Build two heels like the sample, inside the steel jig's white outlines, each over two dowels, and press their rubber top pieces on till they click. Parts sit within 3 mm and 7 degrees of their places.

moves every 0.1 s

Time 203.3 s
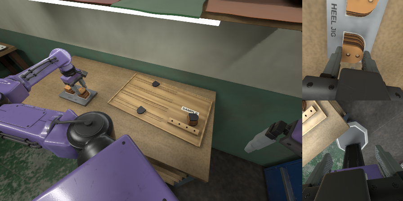C551 R562572263500600500565500424094e572509180 L394636379501600502539498592045e392569295 E550551

L500500500
hold
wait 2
L500502500500498500500
L500504500500497500514
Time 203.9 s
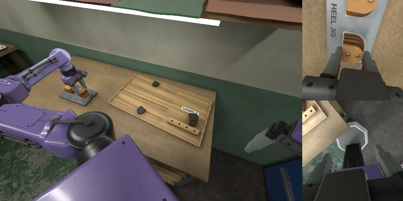C551 R562572263500600500565500424094e572509180 L394636379501600502539498592045e392569295 E550551

L500504500500497500512
hold
hold
hold
hold
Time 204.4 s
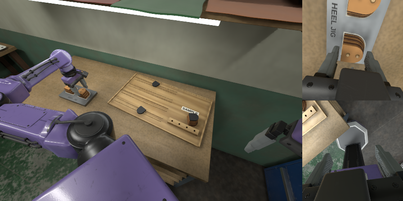C551 R562572263500600500565500424094e572509180 L394637379501600502536498593057e392569295 E550551

L500492499
L503485498500501500503
L517481494500502500500e499494492
L534482489500503500500
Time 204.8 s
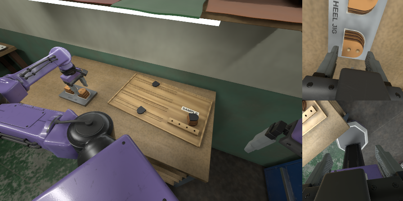C551 R562572263500600500565500424094e572509180 L396633378501600502538498593060e392568294 E550551

L556487482500505500500
L571493477500507500500
L582497473499509500500e501490496
L586500471499510500500e502492503
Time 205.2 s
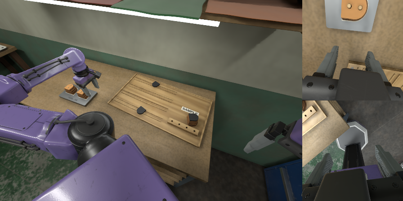C551 R562572263500600500565500424094e572509180 L418631371500600502545498590060e392564291 E550551

L589500471499511500500e503493511
L590500471499512500500e505494521
L591500471499512500500e507495531
L591500471499512500500e511497541
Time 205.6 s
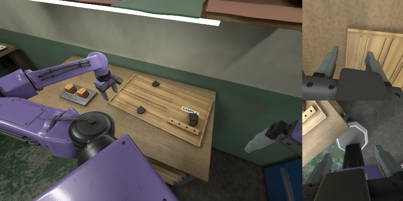C551 R562572263500600500565500424094e572509180 L447631362499600501556499583060e393562296 E550551

L590501471499511499500e515501549
L587502471499510499500
L579505474499509499500
L568508477499507499500
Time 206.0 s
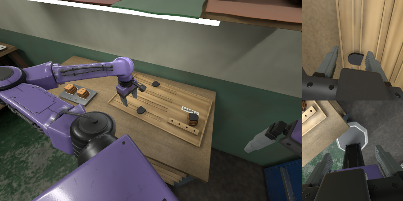C551 R562572263500600500565500424094e572509180 L473631354499600501564500576060e399562313 E550551

L550509483499505499500
L532507489
L517504494
hold
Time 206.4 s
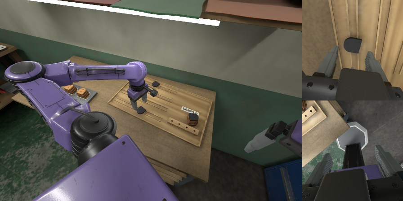C551 R562572263500600500565500424094e572509180 L484634350500600500567500574060e405566324 E550551

hold
hold
hold
L500507500
L500515499
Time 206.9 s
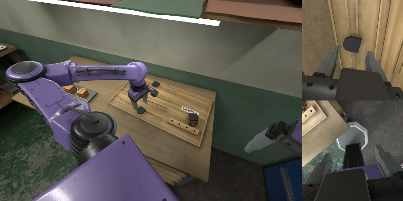C551 R562572263500600500565500424094e572509180 L484635350500600500567500574060e405566324 E550551

L500527498
L500534498
L500531498
L500524499
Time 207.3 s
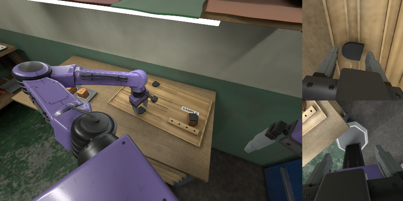C551 R562572263500600500565500424094e572509180 L484644349500600500567500574060e406567326 E550551

hold
L500506500
hold
L500501500500501500460
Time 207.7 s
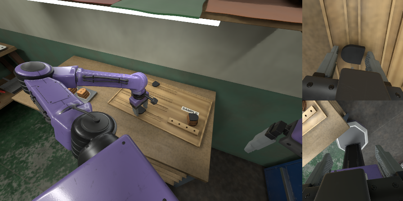C551 R562572263500600500565500424094e572509180 L484647349500600500567500574060e407568327 E550551

L500500500500501500460
L500500500500500500460
L500500499500500500490
L500500499500500500490
L500500499500500500490
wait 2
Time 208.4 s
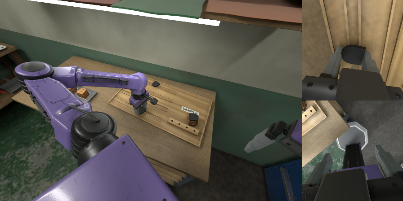C551 R562572263500600500565500424094e572509180 L484647349500600500567500574045e407568327 E550551

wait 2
L500491500
L500481500
L500466500
L498456501500502501500
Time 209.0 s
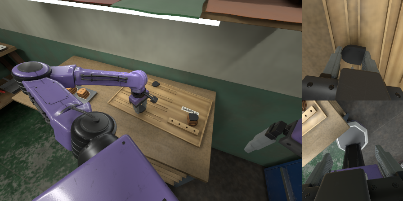C551 R562572263500600500565500424094e572509180 L484642349500600500567500574045e406567325 E550551

L487457504500510501500
L472466509500521501500
L452479516500537501500
L437490521499550501500
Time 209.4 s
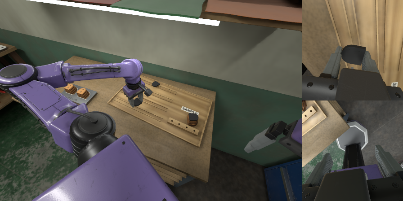C551 R562572263500600500565500424094e572509180 L477630352500600500580500560045e401565318 E550551

L429496524499559501500
L426498525499564502500
L427499525500566502500
L427500525500567502500
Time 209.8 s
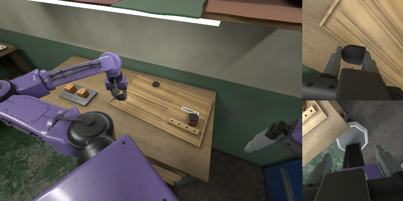C551 R562572263500600500565500424094e572509180 L455629359499600500600501497045e394568302 E550551

L427500526501567502500
L425499527501567502500e495533477
L422499528501566502500e498539483
L418499529501566502500
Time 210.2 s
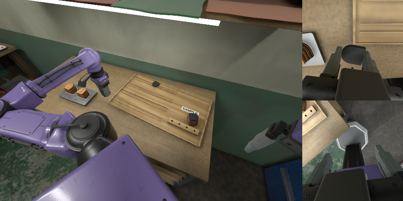C551 R562571263500600500565500424094e572509180 L431628368499600502571502430045e391578293 E550551

L415499529501563502500
L414500530502560501500
L416500528502552501500e508531514
L420501526502545501500e510527522
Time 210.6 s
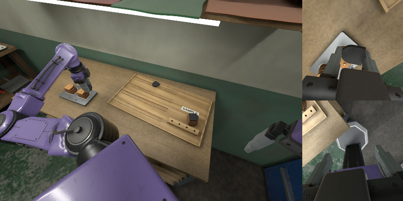C551 R562572263500600500565500424094e572509180 L404628377501600503512503401045e393589294 E550551

L428501523501536502500
L435502521501529502500
L444502519501522502500
L451503517501517501500
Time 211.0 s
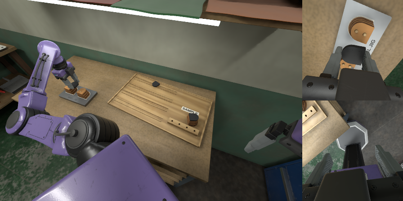C551 R562572263500600500565500424094e572509180 L382629384502600504476504403045e396594302 E550551

L461505514501512501500
L470508511501508501500e509503520
L481509507
L490509504501502501500
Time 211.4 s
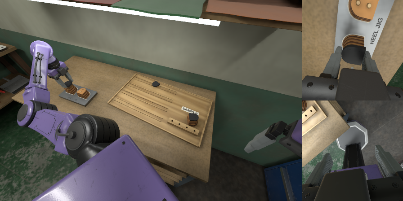C551 R562572263500600500565500424094e572509180 L371632387503600504465505407045e399595309 E550551

L496506502
hold
hold
hold
L500501500499500501500
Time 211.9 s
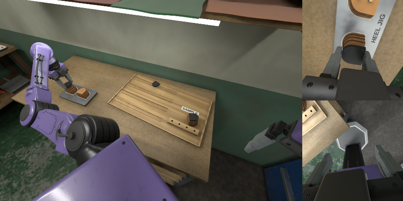C551 R562572263500600500565500424094e572509180 L370633388502600504464505407045e399595310 E550551

L500503500499501501500
L501504500
L501504500
L500504500
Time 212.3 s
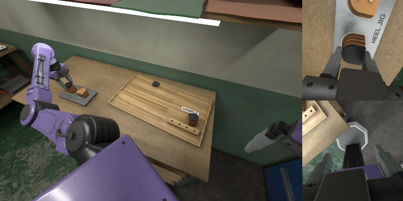C551 R562572263500600500565500424094e572509180 L370635388501600503463504407045e399595310 E550551

L500504500
L500505500
L500505500
hold
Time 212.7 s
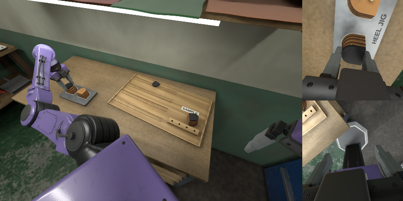C551 R562572263500600500565500424094e572509180 L370636388502600503463504407045e399596310 E550551

hold
hold
L500503500
L500505500
L500506499
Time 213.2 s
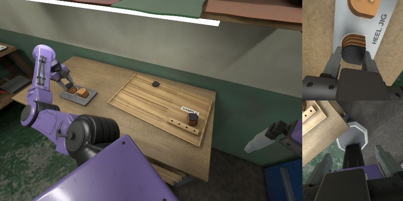C551 R562572263500600500565500424094e572509180 L370636388501600504463504407045e399596310 E550551

L500507499
hold
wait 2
L499504500499500499500
L499502500500499499500
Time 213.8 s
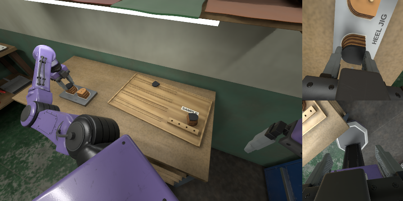C551 R562572263500600500565500424094e572509180 L370636389501600504463505407045e399596310 E550551

L499500500
L500498500
L500496500
L500495499
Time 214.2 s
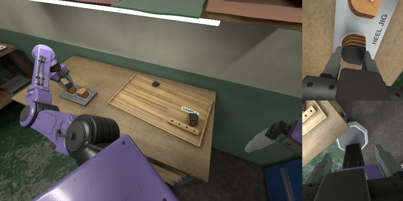C551 R562572263500600500565500424094e572509180 L370636388502600504464505407045e399596309 E550551

hold
hold
hold
hold
hold
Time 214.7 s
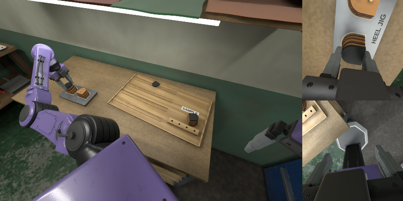C551 R562572263500600500565500424094e572509180 L370635388502600504464505407045e399596309 E550551

hold
L500501500
L500502500
L500503500
L500503500500500500514
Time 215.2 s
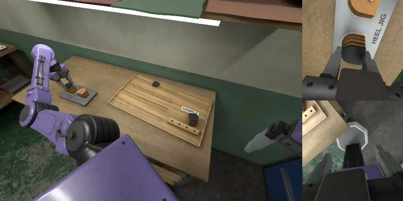C551 R562572263500600500565500424094e572509180 L370636388502600504464505407045e399596309 E550551

L500502499500500499512
hold
hold
L500500500
hold
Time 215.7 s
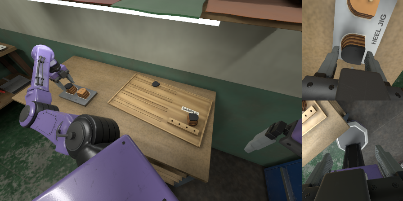C551 R562572263500600500565500424094e572509180 L370636388503600504464505407057e399596309 E550551

hold
L502493500
L507487500500499501505
L522484502500496501500e498499496
L541485504500493501500
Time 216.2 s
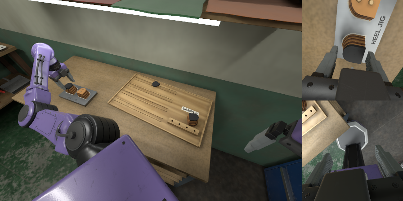C551 R562572263500600500565500424094e572509180 L372633388502600505465505406062e399595308 E550551

L562491508500488500500
L578496510499485500500
L587501511499482499500e499492503
L591502510499480499500e501489510
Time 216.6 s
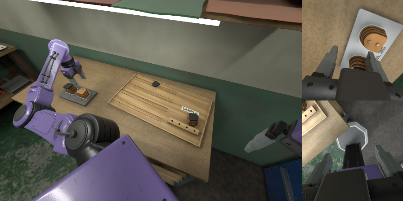C551 R562572263500600500565500424094e572509180 L393631391500600505479505402062e397594307 E550551

L592502510499478499500e504487517
L592501511498477499500e507482525
L592500511498476499500e511480531
L592500510498476499500
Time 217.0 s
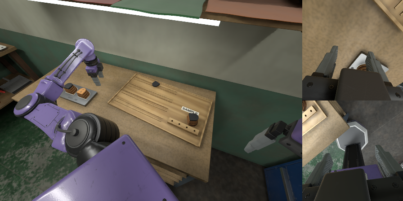C551 R562572263500600500565500424094e572509180 L422631395499600504504504400062e399589314 E550551

L593500509499475499500
L594500508499475499500
L595500509499475499500
L594500509499476499500
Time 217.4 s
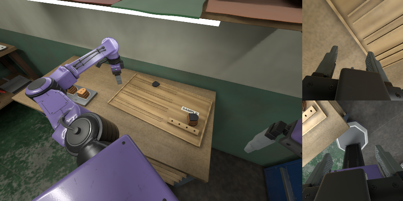C551 R562572263500600500565500424094e572509180 L452631398499600502531502405062e407582327 E550551

L593500510499477499500
L592499510500478499500
L591500511500479499500
L589501510500480499500
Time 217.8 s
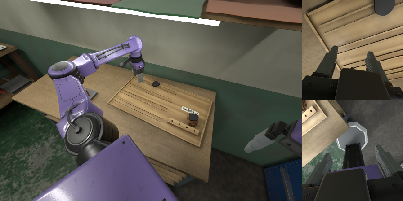C551 R562572263500600500565500424094e572509180 L481631401499600501554501416062e422575342 E550551

L581504509500483499500
L568507507500487499500
L549508505500491499500
L530506503501494499500
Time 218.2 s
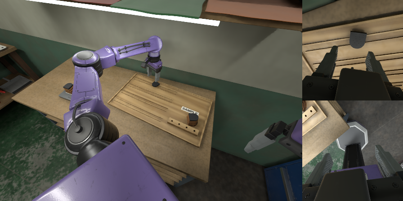C551 R562572263500600500565500424094e572509180 L504633403499600499567500426062e440571350 E550551

L515503502501497499500
hold
hold
L501500500
hold
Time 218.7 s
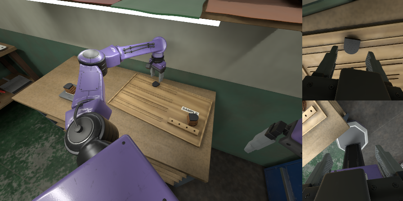C551 R562572263500600500565500424094e572509180 L508634404500600500569500427062e443571351 E550551

hold
L500507500500500500494
L499515501500499500500
L498527501500498500500
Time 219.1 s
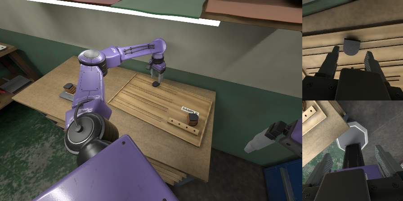C551 R562572263500600500565500424094e572509180 L508637404500600500569500428056e444571351 E550551

L497534501
L498531501
L498524501500499500500
L499513500
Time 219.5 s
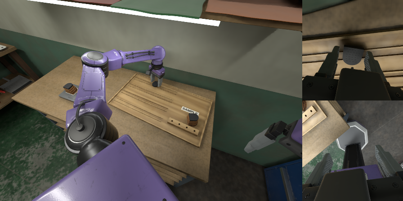C551 R562572263500600500565500424094e572509180 L507646405500600500570500429056e445573352 E550551

hold
hold
L500500500500500500460
L500500500500500500460
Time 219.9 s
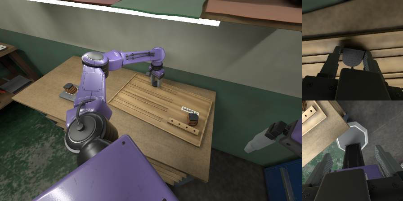C551 R562572263500600500565500424094e572509180 L507647404500600500570500429041e445573352 E550551

L500500500500500500460
L500500500500500500490
L500500500500500500490
L500500500500500500490
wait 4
L500491500
L501480500
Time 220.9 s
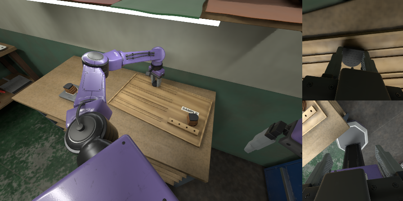C551 R562572263500600500565500424094e572509180 L507646405500600500570500429041e445573352 E550551

L501464499e494494498
L499455498500502500500e493494498
L488456497500509500500
L473466495500520500500
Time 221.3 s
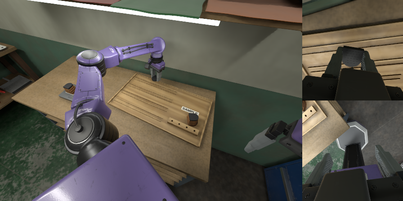C551 R562572263500600500565500424094e572509180 L506633404500600500567500426041e442571351 E550551

L454479491500536500500
L438490487500550500500
L429497484500560500500
L426500483499564501500
